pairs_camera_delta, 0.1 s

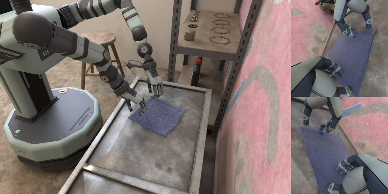R -40 54 833, 0 79 61, 99 10 -13, 30, tips 13 18 104, 18 61 105, 3 60 105, -10 61 102. L 35 -17 925, 0 78 62, -50 -54 68, 30, tips 13 -18 104, 18 -60 105, 4 -61 105, -10 -61 102. Camera 600, 0 -79 -62

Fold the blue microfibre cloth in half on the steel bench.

R: position x=+0 y=+5 z=+4 grip=+1 thumb thumb_x=+0 thumb_y=+0 thumb_z=+0 index index_x=+0 index_y=+0 index_z=-1 middle middle_x=+0 middle_y=+0 middle_z=+0 ring ring_x=+0 ring_y=+0 ring_z=+0 | L: position x=+0 y=+5 z=+4 grip=+1 thumb thumb_x=+0 thumb_y=+0 thumb_z=+0 index index_x=+0 index_y=+0 index_z=+0 middle middle_x=+0 middle_y=+0 middle_z=+0 ring ring_x=+0 ring_y=+0 ring_z=+0
